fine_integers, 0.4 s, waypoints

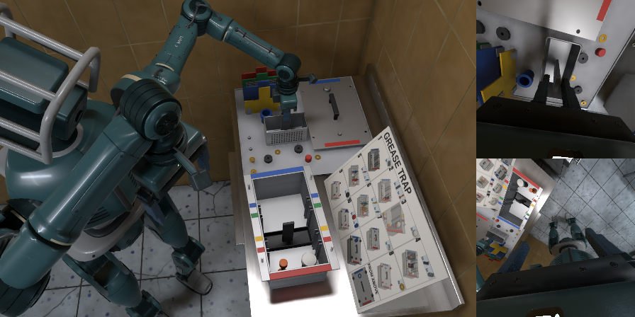R 351 29 562, 0 0 -100, 0 -100 0, 110. L 231 587 127, -1 -1 -100, 64 -77 0, 24. Base. Camera 657 -166 1144, -37 42 -83, 82 57 -7
35130,2876,56183,-31405,10,-3,11000,23070,58748,12723,29480,10743,-118,2431,0,0,0

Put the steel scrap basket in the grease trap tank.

35067,2867,56186,-31404,8,-7,11000,23083,58744,11920,29440,10903,46,2358,-37,-44,4
